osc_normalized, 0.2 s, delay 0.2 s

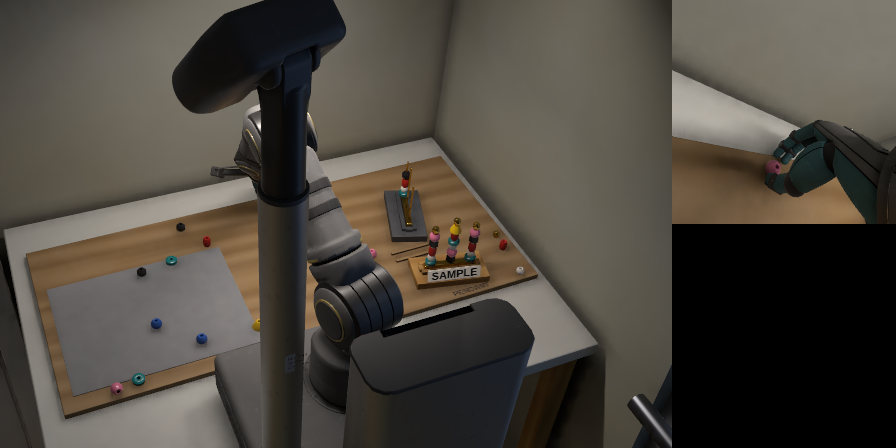R 580 -37 31, 0 0 -100, 83 -55 0, 21, tips 12 23 104, 20 55 106, 5 57 105. Base. Camera -686 390 1160, 67 -31 -67, -38 -92 5

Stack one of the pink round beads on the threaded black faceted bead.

[0.000, 0.000, 0.000, 0.000, 0.000, 0.000, 0.67, 0.002, 0.028, -0.002, -0.003, -0.019, 0.002, 0.000, -0.026, 0.001, 0.000, 0.000, 0.000]
